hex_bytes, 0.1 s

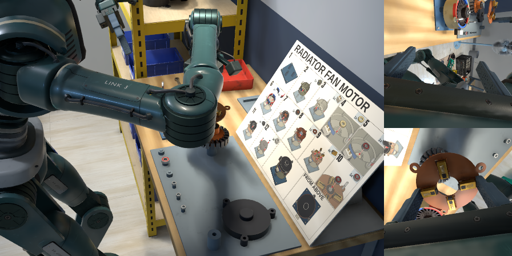R 31 552 877, 0 100 0, -49 0 -87, 95. L -202 532 1204, 41 59 -70, -5 -75 -66, 110. Base. Camera 711, 0 57 82, 100 -1 0

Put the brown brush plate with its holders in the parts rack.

87386581280080080030F800800800800800800000800800800
